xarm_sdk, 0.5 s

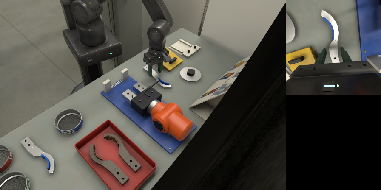R 454 163 29, 0 -1 -100, 3 -100 1, 47. Base. Camera 1059 -277 723, -55 34 -76, 51 86 2
arm.set_servo_cartesian([454.3, 163.3, 29.5, 179.7, 0.0, 1.7])
arm.set_gripper_position(363)
base.move(0.0, 0.0, 0.0)

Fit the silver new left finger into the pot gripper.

arm.set_servo_cartesian([453.3, 163.8, 13.6, 179.7, 0.0, 1.7])
